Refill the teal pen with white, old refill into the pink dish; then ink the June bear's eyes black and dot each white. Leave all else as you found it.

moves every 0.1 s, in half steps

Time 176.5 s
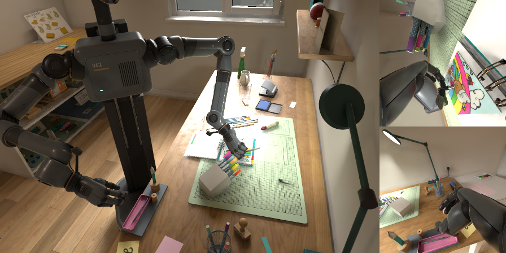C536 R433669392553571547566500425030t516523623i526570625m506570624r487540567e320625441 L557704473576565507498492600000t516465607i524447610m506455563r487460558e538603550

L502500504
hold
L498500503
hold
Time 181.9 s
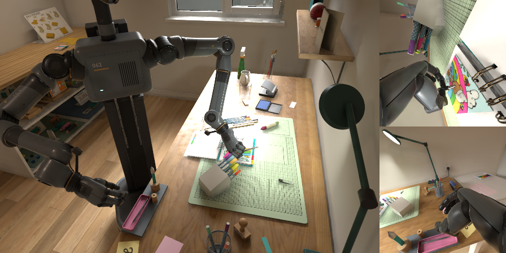C536 R433669392553571547566500425030t516523623i526570625m506570624r487540567e320625441 L555704474576565507498492600000t517465607i524447610m506455563r487460558e537603551

L499500502
L499500502
L497500501
hold
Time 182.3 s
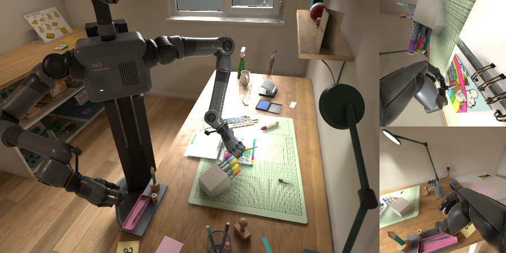C536 R433669392553571547566500425030t516523623i526570625m506570624r487540567e320625441 L555704474576565507498492600000t517465607i524447610m506455563r487460558e537603551

L498500499
L498500496
hold
hold
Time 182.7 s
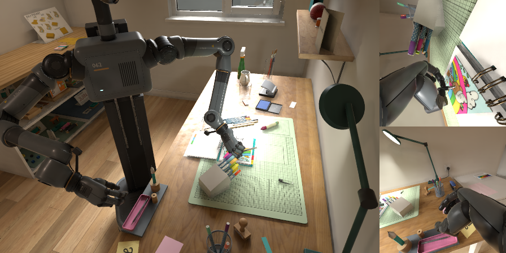C536 R433669392553571547566500425030t516523623i526570625m506570624r487540567e320625441 L555704474576565507498492600000t516465607i524447610m506455563r487460558e537603551

L501500498
hold
L503500499
hold
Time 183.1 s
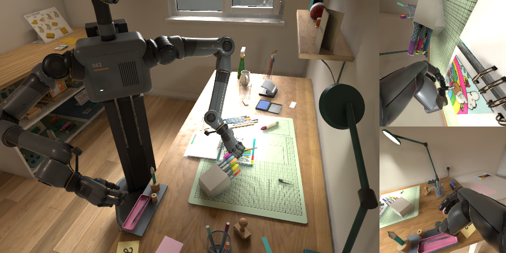C536 R433669392553571547566500425030t516523623i526570625m506570624r487540567e320625441 L555704474576565507498492600000t516465607i524447610m506455563r487460558e537603551

L502500501
L501500503
hold
L499498502
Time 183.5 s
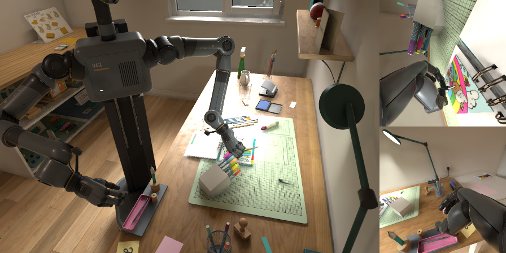C536 R433669392553571547566500425030t516523623i526570625m506570624r487540567e320625441 L555704474576565507498492600000t517465607i524447610m506455563r487460558e537603551

L499496502
L497492501
L495486501
L490482505
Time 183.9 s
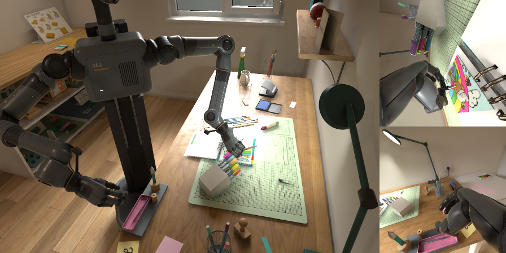C536 R433669392553571547566500425030t516523623i526570625m506570624r487540567e320625441 L554703474576565507498492600000t517465607i524447610m506455563r487460558e538601551

L486480508
L485478509
L488480509
L490484508
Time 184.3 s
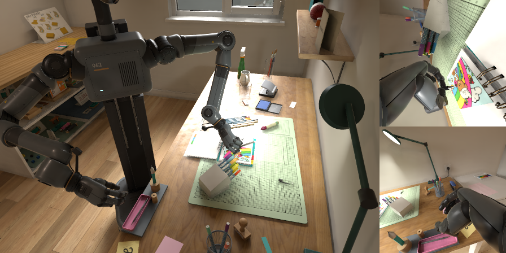C536 R433669392553571547566500425030t516523623i526570625m506570624r487540567e320625441 L552698476576565507498492600000t517465607i524447610m506455563r487460558e538596550

L492492505
hold
L500500500
hold
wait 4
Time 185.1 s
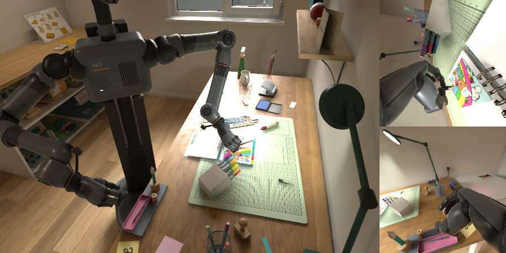C536 R433669392553571547566500425030t516523623i526570625m506570624r487540567e320625441 L551697477576565507498492600000t517465607i524447610m506455563r487460558e538595550

L510484506496494502500
L522470514494486506500
L531472514488470512500
L536480510482454517500
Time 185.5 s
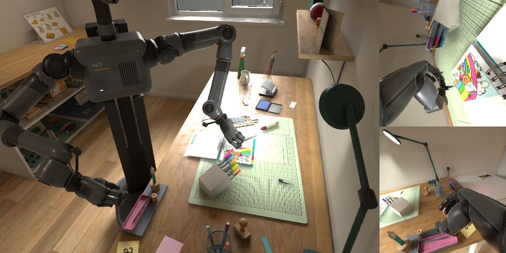C536 R433669392553571547566500425030t516523623i526570625m506570624r487540567e320625441 L554693479573568511490495599000t517465607i524447610m506455563r487460558e538587548

L541486506479446515500
L545488507477442511500
L547488508475442510500
L550488507475442506500e503508495
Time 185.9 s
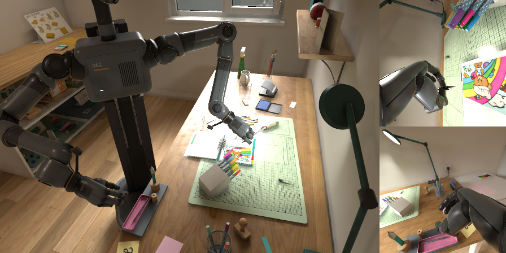C536 R433669392553571547566500425030t516523623i526570625m506570624r487540567e320625441 L564690481555580526446509584000t517465607i524447610m506455563r487460558e538586547

L551490505475442503500
L551492505474444500500
L552496506472444499500
L552498503472444499500
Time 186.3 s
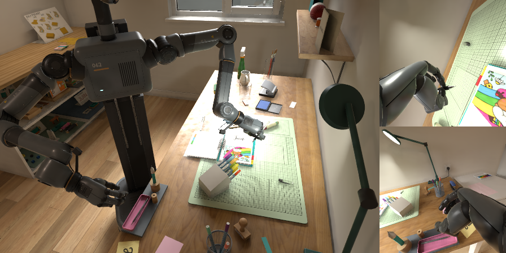C536 R433669391553571547566500425030t516523623i526570625m506570624r487540567e320625441 L575689483541586530416522550000t517465607i524447610m506455563r487460558e539591547

L553500502473442498500
L551502501473442498500
L548504501475444499500e500548493
L546508502474444500500e499548486
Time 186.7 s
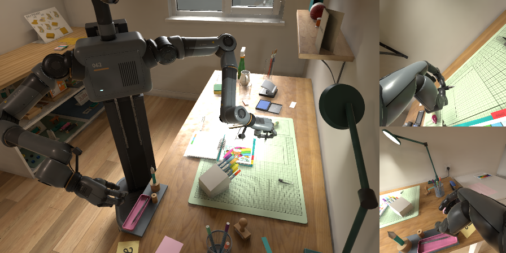C536 R433669392553571547566500425030t516523623i526570625m506570624r487540567e320625441 L586690483528592527404528505000t517465607i524447610m506455563r487460558e539601546

L543510503476442502500e498548485
L540512503476442504500
L538514502475444506500
L536516503475442506500
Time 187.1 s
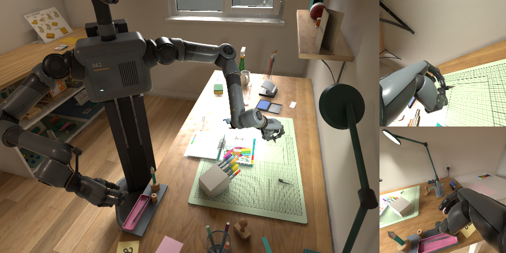C536 R433669392553571547566500425030t516523623i526570625m506570624r487540567e320625441 L594693483515597518411521459000t517465607i524447610m506455563r487460558e538612542

L536518503478442505500
L536518503480442506500
L533520504481440507500
L530526504483444508500
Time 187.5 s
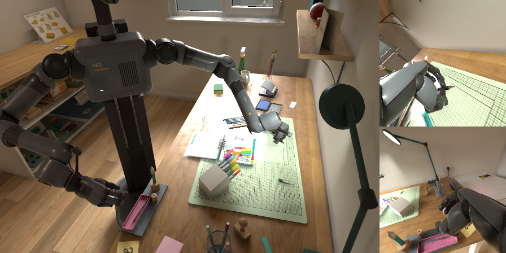C536 R433669392553571547566500425030t516523623i526570625m506570624r487540567e320625441 L602697484504600506438507422000t517465607i524447610m506455563r487460558e537622534

L524536503489456507500
L515544502493472503500
L506548501497488501500
L502546501
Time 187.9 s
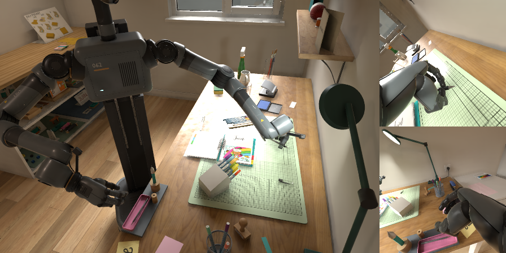C536 R433669391553571547566500425030t516523623i526570625m506570624r487540567e320625441 L605706484499600500458500409000t517465607i524447610m506455563r487460558e534629523

L499536502
L500526500
L500518500
L500510500
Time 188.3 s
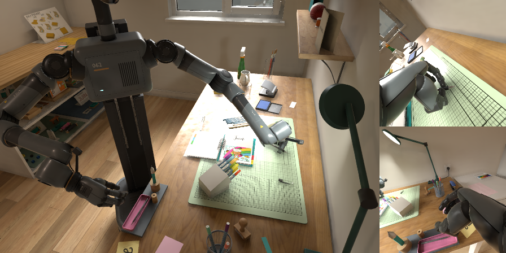C536 R433669392553571547566500425030t516523623i526570625m506570624r487540567e320625441 L605713484500600500458500409000t517465607i524447610m506455563r487460558e532632519

L500506500
L500504500
L500502500
hold
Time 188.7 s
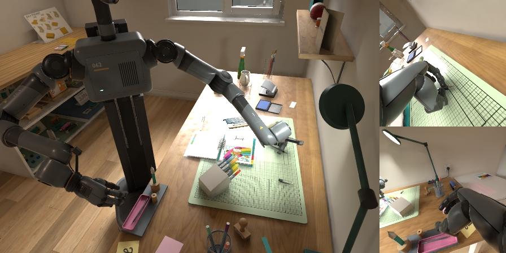C536 R433669392553571547566500425030t516523623i526570625m506570624r487540567e320625441 L605713484500600500458500409000t517465607i524447610m506455563r487460558e532633518

L500502500500498500500
hold
L500500500500500500500
hold
